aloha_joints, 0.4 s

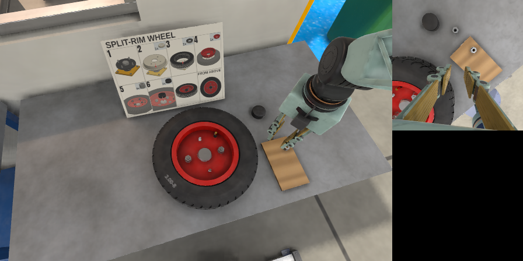R joints 41 25 114 2 42 28, 533 -422 942, 0 2 -100, -94 -35 -1, 36. Torso joints 6. Base. Camera 450 -39 1575, 35 -23 -91, -52 -85 1
[0.707, 0.437, 1.985, 0.028, 0.730, 0.487, 0.20, 0.006, 0.000, 0.000, 0.000]

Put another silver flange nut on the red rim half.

[0.787, 0.508, 1.976, -0.001, 0.657, 0.032, 0.20, 0.006, 0.000, 0.000, 0.000]
